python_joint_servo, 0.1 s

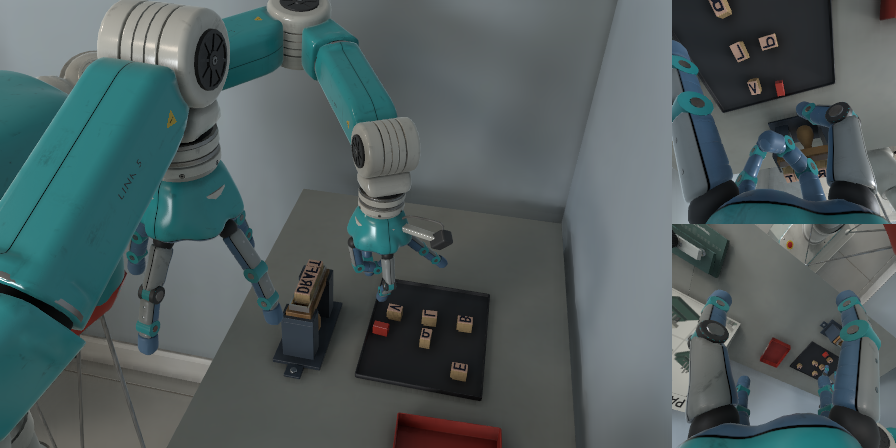R joints 102 10 -47 84 95 -115 6, 348 66 323, 0 0 -100, 0 100 0, 126, tips 0 -73 123, 72 0 123, 0 72 123, -72 0 123. L joints 61 85 -65 117 -89 79 -3, 391 380 105, -1 0 -100, 66 -75 -1, 40, tips 0 26 123, 99 0 106, 0 -27 123, 17 0 87. Torso joints 404. Camera 644 -274 704, -35 73 -58, 90 44 0
right.servo_j([1.774, 0.179, -0.820, 1.461, 1.651, -2.010, 0.111])
right.gripper.move(0.126)
right.move_thumb(0.000, -0.073, 0.123)
right.move_index(0.072, 0.000, 0.123)
right.move_middle(0.000, 0.072, 0.123)
right.move_ring(-0.072, 0.000, 0.123)
left.servo_j([1.070, 1.491, -1.136, 2.046, -1.554, 1.383, -0.047])
left.gripper.move(0.040)
left.move_thumb(0.000, 0.026, 0.123)
left.move_index(0.099, 0.000, 0.106)
left.move_middle(0.000, -0.027, 0.123)
left.move_ring(0.017, 0.000, 0.087)
torso.move(0.404)

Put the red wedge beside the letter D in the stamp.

left.servo_j([1.025, 1.468, -1.145, 2.020, -1.604, 1.342, 0.370])
left.move_index(0.098, 0.000, 0.106)
